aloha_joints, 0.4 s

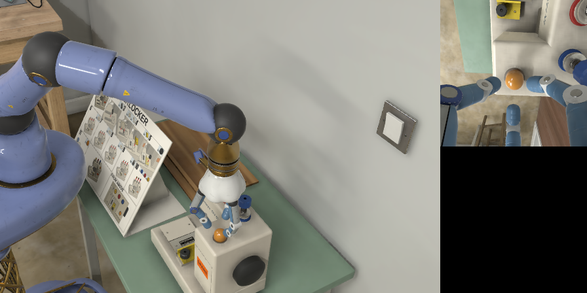R joints 94 43 41 80 -29 68 -9, 257 -499 259, 0 0 -100, 76 -65 0, 35, tips 0 -26 147, 23 13 146, -23 13 147. Torso joints 572. Base. Camera -288 -1024 1037, 57 56 -61, 72 -69 4
[1.638, 0.746, 0.720, 1.391, -0.503, 1.188, -0.152, 0.25, 0.000, -0.026, 0.147, 0.023, 0.013, 0.146, -0.023, 0.013, 0.147, 0.572, 0.000, 0.000, 0.000]

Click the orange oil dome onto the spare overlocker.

[1.753, 0.628, 0.812, 1.540, -0.480, 1.180, -0.352, 0.37, 0.000, -0.036, 0.147, 0.031, 0.018, 0.146, -0.031, 0.018, 0.146, 0.572, 0.000, 0.000, 0.000]
